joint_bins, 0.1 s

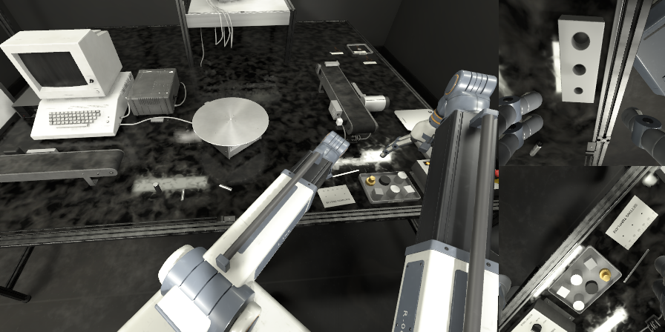R joints -15 105 250 0 -105 -75, 676 -6 1046, 0 0 -100, 0 100 0, 126, tips 0 -75 146, 12 74 147, -12 74 147. L joints 2 87 86 -15 -100 42, 496 250 856, -24 25 -94, -71 -71 -1, 72, tips 0 45 146, 12 -44 147, -12 -44 147. Torso joints 605. Camera 21 51 1572, 49 42 -76, 65 -76 0

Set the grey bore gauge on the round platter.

128 128 128 128 128 128 255 128 128 128 128 128 128 128 128 128 128 127 129 128 129 129 146 128 128 128 128 128 128 128 128 128 128
